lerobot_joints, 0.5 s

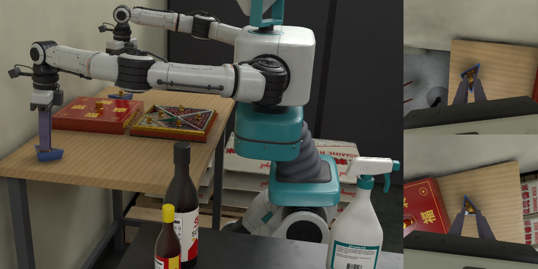R joints 97 33 -89 47 90 -95 34, 625 -345 80, 5 -2 -100, -35 -94 0, 32. L joints 96 21 -97 47 -86 87 -141, 646 230 44, 8 2 -100, 24 -97 0, 14. Torso joints 263. Base. Camera 3 1379 562, 16 -92 -36, -98 -18 3
{"right_j1.pos": 96.9, "right_j2.pos": 33.2, "right_j3.pos": -89.4, "right_j4.pos": 47.4, "right_j5.pos": 89.5, "right_j6.pos": -94.6, "right_j7.pos": 34.4, "right_grip.pos": 25, "left_j1.pos": 96.1, "left_j2.pos": 21.4, "left_j3.pos": -96.9, "left_j4.pos": 47.0, "left_j5.pos": -85.7, "left_j6.pos": 86.6, "left_j7.pos": -140.8, "left_grip.pos": 11, "t1.pos": 263.2, "forward.pos": 0.0, "left.pos": 0.0, "turn_left.pos": 0.0}

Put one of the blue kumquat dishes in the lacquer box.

{"right_j1.pos": 96.9, "right_j2.pos": 33.3, "right_j3.pos": -89.4, "right_j4.pos": 47.5, "right_j5.pos": 89.5, "right_j6.pos": -94.6, "right_j7.pos": 34.4, "right_grip.pos": 25, "left_j1.pos": 98.9, "left_j2.pos": 20.3, "left_j3.pos": -96.3, "left_j4.pos": 45.2, "left_j5.pos": -85.1, "left_j6.pos": 89.8, "left_j7.pos": -138.0, "left_grip.pos": 0, "t1.pos": 263.3, "forward.pos": 0.0, "left.pos": 0.0, "turn_left.pos": 0.0}
